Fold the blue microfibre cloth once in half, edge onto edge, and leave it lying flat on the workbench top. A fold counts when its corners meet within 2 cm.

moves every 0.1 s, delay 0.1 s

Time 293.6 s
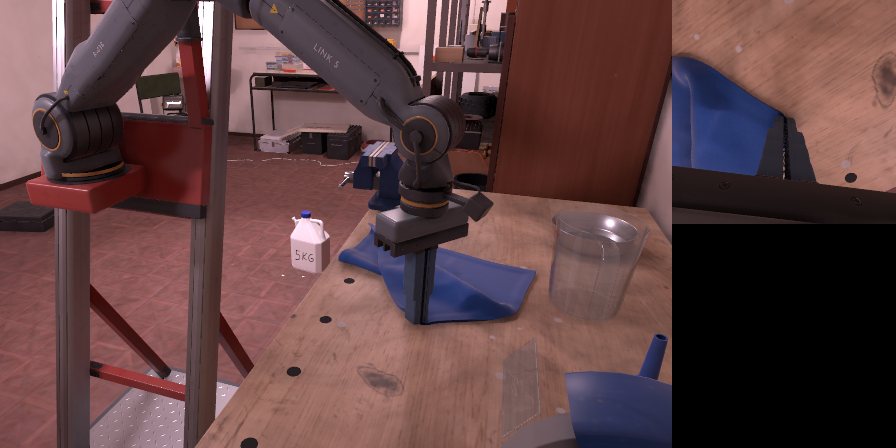C524 R529605398500600500414500448003e447482441

R505475504
R510468507499500498500
R518464511499500498500
R524464515499500498500
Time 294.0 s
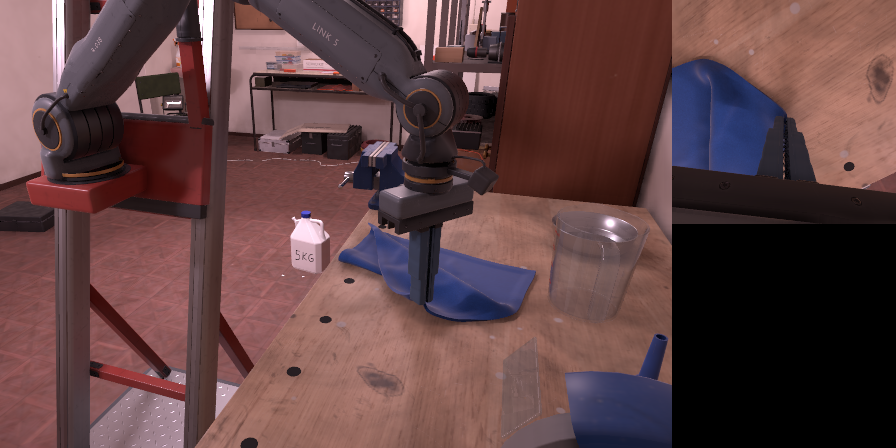C524 R532595400502600499414501448003e445479444

R531470517500500498500
R534476519500500498500
R532484517500500498500
R526490515499500498500
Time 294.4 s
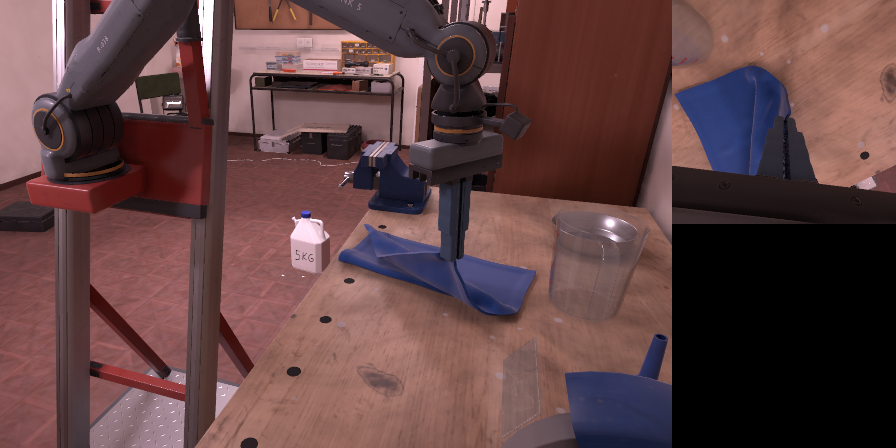C524 R544582407505600498414503448003e448479448

R515496508
hold
hold
hold
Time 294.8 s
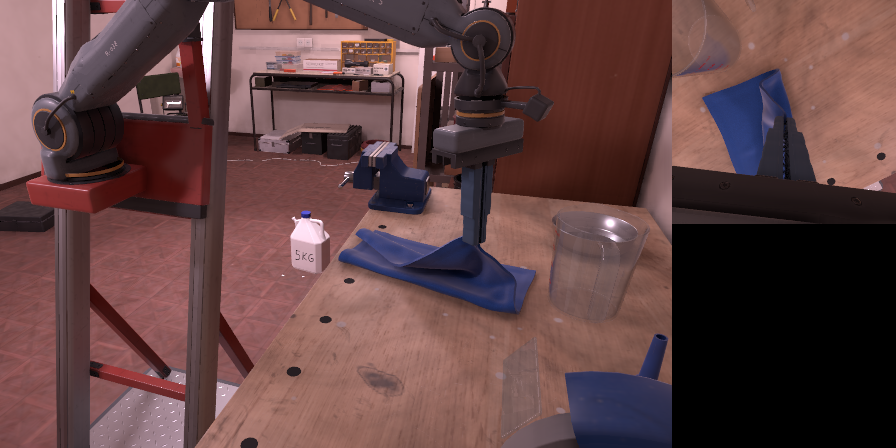C524 R551579411506600497414504448003e451482450

hold
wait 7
R512499508500500499500
R524498516500500498500
R532503522499500498500
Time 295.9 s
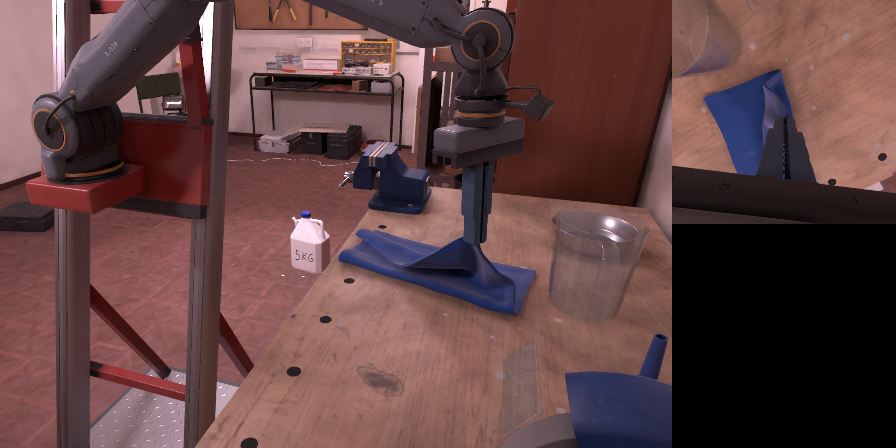C524 R553579412507600498414505448003e452483450

R536508523499500497500
R537517523499500497500
R534523521499500497500
R530528518500500496500
